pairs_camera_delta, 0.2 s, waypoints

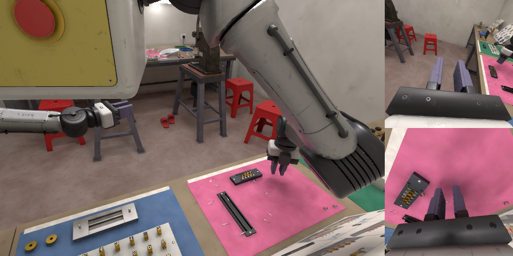R 301 145 760, -4 86 51, 98 14 -16, 18. L -230 -69 761, 77 -30 56, 64 41 -65, 24. Base. Camera 554, 3 -86 -51

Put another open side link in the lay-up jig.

R: position x=+30 y=+6 z=-6 rotation rx=-0.3 ry=+8.1 rz=+4.2 | L: position x=+0 y=+0 z=+0 | base forward=+0 left=+0 turn_left=+0.0
